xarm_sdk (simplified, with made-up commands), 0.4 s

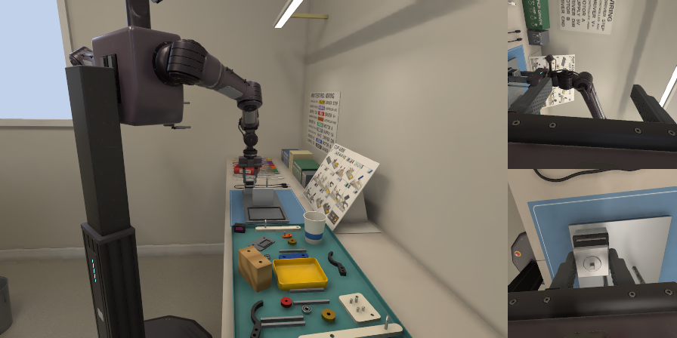R 555 -17 936, 0 0 -100, 73 -68 0, 42. L 429 305 1240, 71 -71 0, 0 0 100, 110. Base. Camera -413 -919 1349, 72 65 -26, 67 -74 2
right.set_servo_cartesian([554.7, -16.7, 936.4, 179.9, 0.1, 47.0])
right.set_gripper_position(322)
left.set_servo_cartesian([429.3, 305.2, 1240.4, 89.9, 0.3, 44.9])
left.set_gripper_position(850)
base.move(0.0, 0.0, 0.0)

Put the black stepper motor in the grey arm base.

right.set_servo_cartesian([554.8, -17.2, 932.0, 179.8, 0.0, 46.9])
right.set_gripper_position(276)
left.set_servo_cartesian([429.1, 304.5, 1240.7, 89.9, 0.2, 44.9])
base.move(0.0, 0.1, 0.0)
